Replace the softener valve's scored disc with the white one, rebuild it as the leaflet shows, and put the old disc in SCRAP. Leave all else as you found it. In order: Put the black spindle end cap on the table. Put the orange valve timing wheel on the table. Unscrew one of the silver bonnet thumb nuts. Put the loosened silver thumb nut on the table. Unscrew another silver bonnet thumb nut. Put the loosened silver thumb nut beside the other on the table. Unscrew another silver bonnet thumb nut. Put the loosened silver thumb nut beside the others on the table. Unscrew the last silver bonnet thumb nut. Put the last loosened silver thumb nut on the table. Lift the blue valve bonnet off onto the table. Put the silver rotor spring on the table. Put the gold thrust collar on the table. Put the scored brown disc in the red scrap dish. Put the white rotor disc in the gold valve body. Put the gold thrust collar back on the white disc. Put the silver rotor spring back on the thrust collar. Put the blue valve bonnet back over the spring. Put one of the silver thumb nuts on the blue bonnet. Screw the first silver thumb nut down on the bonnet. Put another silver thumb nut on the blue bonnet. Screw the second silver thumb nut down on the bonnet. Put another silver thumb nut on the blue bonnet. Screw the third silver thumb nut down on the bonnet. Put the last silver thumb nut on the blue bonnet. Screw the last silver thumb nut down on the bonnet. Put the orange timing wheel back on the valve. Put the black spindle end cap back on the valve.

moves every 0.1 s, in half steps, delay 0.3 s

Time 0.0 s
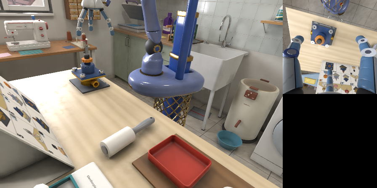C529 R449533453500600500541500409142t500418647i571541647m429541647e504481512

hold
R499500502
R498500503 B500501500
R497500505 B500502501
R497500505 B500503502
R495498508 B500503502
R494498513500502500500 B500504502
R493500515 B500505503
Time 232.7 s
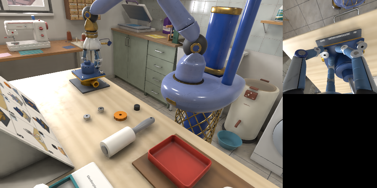C529 R440581473500600501490501401033t500472647i522512647m483513645e511480466

R488498500t500504499
R489500498t500505499
R489500495
R489500495t500506499
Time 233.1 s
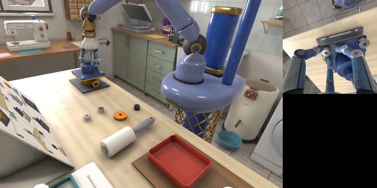C529 R438581474500600501490501401037t500471647i522512647m478513646e509482467

R489500502t500506498
R488500511t500507498
R485500516
R487500518t500501499
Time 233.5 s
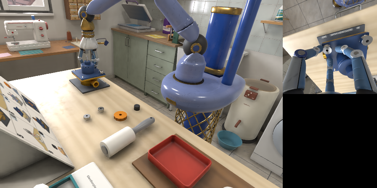C529 R435581474500600501490501401037t500472647i522512647m478513646e508483467

R496500514t500497501
R506500509i498498499
R510500506t500497501
R512500507i497494498
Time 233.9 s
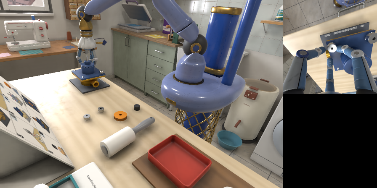C529 R433581477500600500490500401036t500477645i525516648m478513646e506485468

R510500511
R509500513i498493498
R505500515i498492498
R502498515i497491498
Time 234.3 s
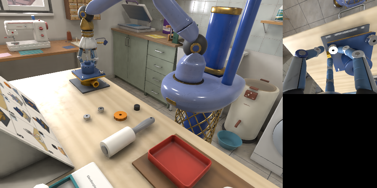C529 R435581478500600500490500401038t500474647i523518647m478513646e508483469

R499498516i496490498
R499498516i494490498
R498500511i492492497
Ri492495497
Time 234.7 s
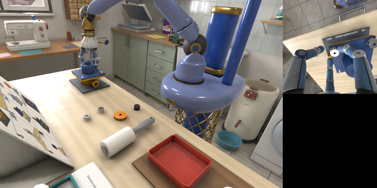C529 R436581480500600500490500401039t500474647i527515647m478513646e508483470

hold
Ri496499499
R501500498i497500500
R510500499i497501500
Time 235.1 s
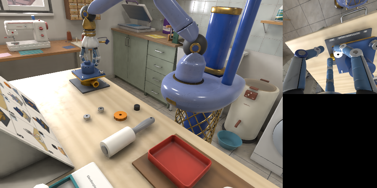C529 R436581482500600500490500401034t500474647i523506645m478513646e508483470

R518500497i498503500
R523498498i498506501
R524498496i502506501
R513500494
R504500490i503502501
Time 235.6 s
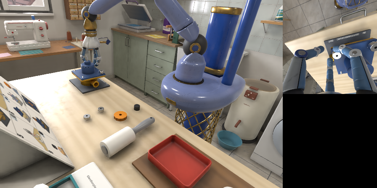C529 R438581482500600500490500401033t500474647i520508645m478513646e511481470

R501500487m504501499
R504500486m505501499
R505500489m506502499
R505500489m508502499
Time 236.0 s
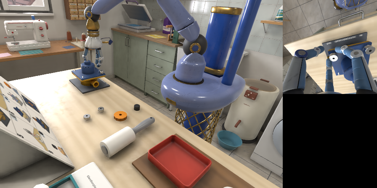C529 R440581480500600501490500401037t500474647i522513646m474512647e512480469

R507500488
R511500490m510502498
R514500492m511501498
R511500493m511499497
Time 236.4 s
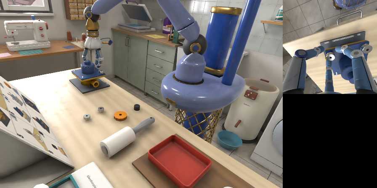C529 R441581478500600501490500401039t500474647i522513647m473513648e512479468

R501498491
R490500486m508495497
R484500485m504497498
R484500485m497498501
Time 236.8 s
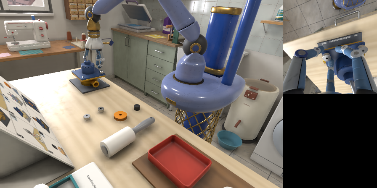C529 R442581476500600500490500401036t500474647i522513647m480517647e513478467

R488500493m494499502
R488500500m493500502
R487500501t500503499m496500501
R487500501t500504499
